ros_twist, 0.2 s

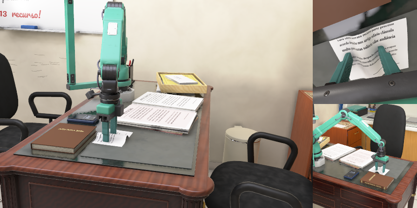R 471 -285 16, 0 0 -100, -63 78 0, 52. Camera 1385 -753 428, -78 56 -28, 58 82 4

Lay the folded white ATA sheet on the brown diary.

twist: {linear: {x: 0.001, y: 0.000, z: 0.005}, angular: {x: 0.00, y: 0.00, z: 0.00}}
gripper: {position: 0.044}
